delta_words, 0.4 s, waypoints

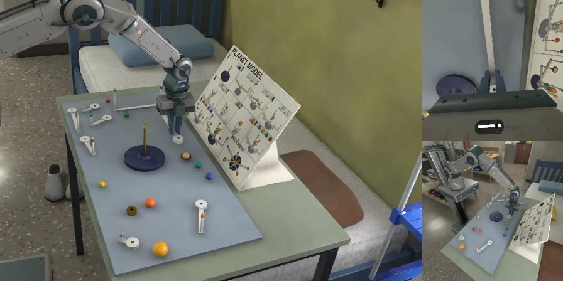R -44 810 1256, 0 100 0, 93 0 38, 11. Base. Camera 865, 5 56 83, 100 -9 0

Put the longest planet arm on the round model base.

R left 73 up 115 near 53 cw 9 close 11 B500500500
